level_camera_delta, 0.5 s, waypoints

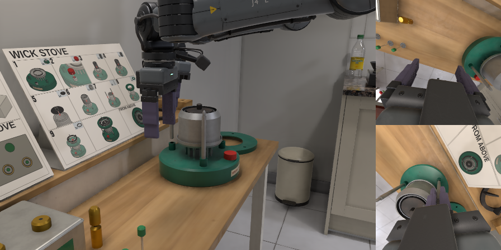R -51 200 942, -11 99 -9, -65 0 76, 11. L -57 188 659, 0 100 0, 27 0 96, 94. Base. Camera 400, 0 27 96, 100 0 0

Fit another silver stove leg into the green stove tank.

R501522499500500500489 L500500500500500500500 B500500500
